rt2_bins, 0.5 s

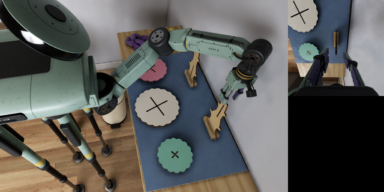R 751 -140 305, 0 0 -100, 100 0 0, 42. Base. Camera 313 -532 999, 11 55 -82, 98 -19 0

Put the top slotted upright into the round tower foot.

0 128 128 105 128 128 128 189 128 128 128
